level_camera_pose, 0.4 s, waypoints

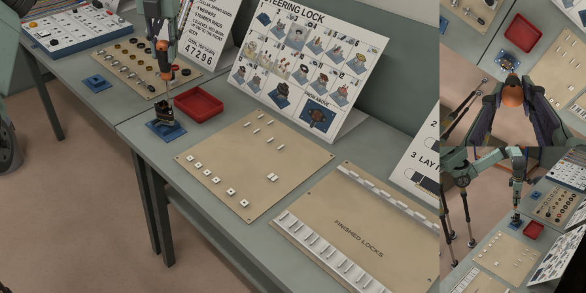R -132 430 799, 0 100 0, 98 0 -22, 31. Base. Camera 682, 0 68 73, 100 0 0
R467608450500600500598500478031 B500500500

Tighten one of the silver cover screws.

R467608449500600500538500407022
